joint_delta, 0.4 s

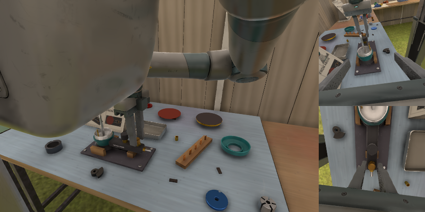R joints 62 8 -101 125 -121 95 34, 310 38 82, -1 -2 -100, 99 -10 -1, 32. L joints 56 87 -114 115 163 -43 42, 272 307 129, 0 -91 -41, -100 0 0, 128. Torso joints 869. Base. Camera -105 -228 431, 83 36 -42, 38 -92 -2

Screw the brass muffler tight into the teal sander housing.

R517495482500507483413500 B500500500
